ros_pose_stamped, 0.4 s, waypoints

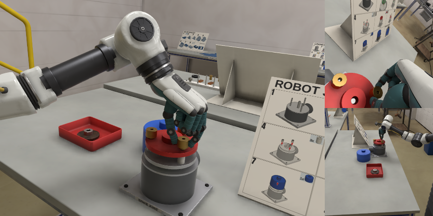R 499 -666 154, 0 0 -100, 34 -94 0, 9, tips 15 30 124, 15 63 125, 7 45 62, -10 43 56, -22 42 51. Base. Camera 80 -902 387, 77 54 -33, 60 -80 8
pose: {position: {x: 0.4989, y: -0.6658, z: 0.1540}, orientation: {x: 0.985, y: 0.173, z: 0.001, w: 0.001}}
gripper: {position: 0.0090}
thumb: {thumb_x: 0.0153, thumb_y: 0.0302, thumb_z: 0.1235}
index: {index_x: 0.0155, index_y: 0.0634, index_z: 0.1250}
middle: {middle_x: 0.0066, middle_y: 0.0449, middle_z: 0.0624}
ring: {ring_x: -0.0103, ring_y: 0.0426, ring_z: 0.0556}
little: {little_x: -0.0221, little_y: 0.0420, little_z: 0.0510}
base: {forward: 0.0000, left: 0.0000, turn_left: 0.000}

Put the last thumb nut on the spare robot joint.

pose: {position: {x: 0.4979, y: -0.6657, z: 0.1536}, orientation: {x: 0.992, y: 0.124, z: 0.001, w: 0.000}}
gripper: {position: 0.0000}
thumb: {thumb_x: 0.0164, thumb_y: 0.0393, thumb_z: 0.1211}
index: {index_x: 0.0165, index_y: 0.0533, index_z: 0.1222}
middle: {middle_x: 0.0066, middle_y: 0.0450, middle_z: 0.0623}
ring: {ring_x: -0.0106, ring_y: 0.0421, ring_z: 0.0560}
little: {little_x: -0.0217, little_y: 0.0421, little_z: 0.0512}
